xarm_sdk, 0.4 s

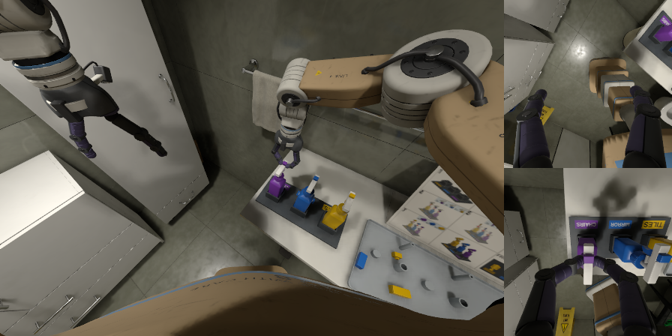R 473 -132 210, 0 -3 -100, -61 -79 3, 10, tips 0 -13 145, 0 14 146. L 342 258 426, 0 0 -100, 0 -100 0, 126, tips 0 75 146, 0 -74 147. Base. Camera 92 -1 687, 61 -2 -79, -3 -100 0
right.set_servo_cartesian([472.8, -132.1, 210.4, 178.4, -1.1, -37.6])
right.set_gripper_position(66)
right.move_thumb(0.0, -12.6, 145.3)
right.move_index(0.0, 13.8, 146.3)
left.set_servo_cartesian([342.4, 258.0, 425.7, -180.0, 0.1, 0.0])
left.set_gripper_position(850)
left.move_thumb(0.0, 74.6, 146.0)
left.move_index(0.0, -74.1, 146.5)
base.move(0.0, 0.0, 0.0)

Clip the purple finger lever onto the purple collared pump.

right.set_servo_cartesian([472.8, -131.7, 214.3, 178.4, -1.1, -37.6])
right.set_gripper_position(0)
right.move_thumb(0.0, 2.9, 137.9)
right.move_index(0.0, -8.7, 135.9)
left.set_servo_cartesian([342.8, 257.9, 425.5, -180.0, 0.1, 0.0])
